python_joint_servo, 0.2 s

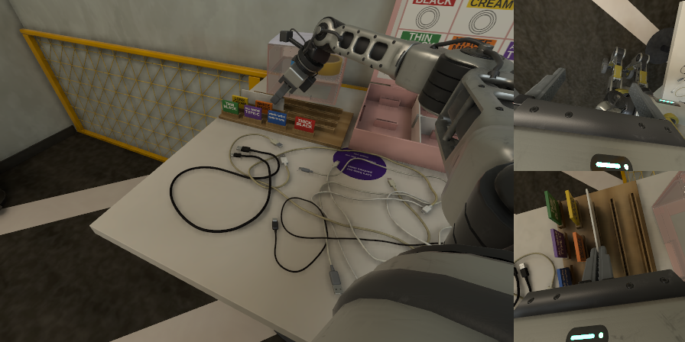R joints 82 68 -80 59 -73 62 -39, 568 -511 55, 53 23 -82, 41 -91 0, 2. L joints 19 147 14 91 152 -115 14, 233 330 412, 0 0 -100, 0 -100 0, 110. Torso joints 234. Base. Head -40 42. Camera 104 -54 364, 57 -48 -67, -64 -77 0
right.servo_j([1.429, 1.190, -1.393, 1.024, -1.269, 1.084, -0.688])
right.gripper.move(0.002)
left.servo_j([0.336, 2.557, 0.250, 1.594, 2.655, -2.012, 0.247])
left.gripper.move(0.110)
torso.move(0.234)
base.move(0.000, 0.000, 0.000)
head.move(-0.696, 0.733)

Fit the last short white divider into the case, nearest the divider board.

right.servo_j([1.483, 1.190, -1.380, 1.024, -1.294, 1.142, -0.664])
right.gripper.move(0.000)
